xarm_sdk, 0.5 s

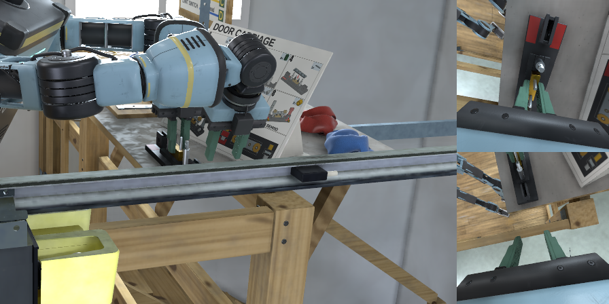R 595 -198 108, -18 33 -93, 88 48 0, 45. L 483 2 45, 0 0 -100, 88 48 0, 15. Base. Camera 674 -1553 555, -5 95 -31, 99 8 8
right.set_servo_cartesian([594.6, -197.8, 108.0, 179.9, -22.1, 118.8])
right.set_gripper_position(348)
left.set_servo_cartesian([482.8, 2.2, 44.6, 179.9, -0.2, 118.8])
left.set_gripper_position(119)
base.move(0.0, 0.0, 0.0)

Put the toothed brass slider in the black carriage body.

right.set_servo_cartesian([594.4, -197.7, 108.1, 179.9, -22.1, 118.8])
left.set_servo_cartesian([482.7, 2.4, 39.5, 179.9, -0.2, 118.8])
left.set_gripper_position(2)
base.move(0.0, -0.1, 0.0)
